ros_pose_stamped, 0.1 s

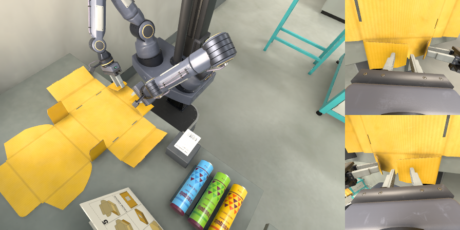R 345 -102 59, 1 54 -84, -2 -84 -54, 40. L 346 22 58, -1 -54 -84, -1 -84 54, 40. Base. Camera 785 490 927, -47 -26 -84, -62 78 11
right_pose: {position: {x: 0.3454, y: -0.1024, z: 0.0593}, orientation: {x: -0.959, y: 0.009, z: -0.001, w: 0.284}}
right_gripper: {position: 0.0398}
left_pose: {position: {x: 0.3459, y: 0.0215, z: 0.0584}, orientation: {x: 0.959, y: -0.005, z: -0.005, w: 0.283}}
left_gripper: {position: 0.0396}
base: {forward: 0.0000, left: 0.0000, turn_left: 0.000}

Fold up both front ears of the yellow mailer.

right_pose: {position: {x: 0.3450, y: -0.1020, z: 0.0437}, orientation: {x: -0.959, y: 0.009, z: -0.002, w: 0.283}}
right_gripper: {position: 0.0399}
left_pose: {position: {x: 0.3459, y: 0.0209, z: 0.0418}, orientation: {x: 0.959, y: -0.005, z: -0.004, w: 0.283}}
left_gripper: {position: 0.0397}
base: {forward: 0.0001, left: 0.0000, turn_left: 0.000}
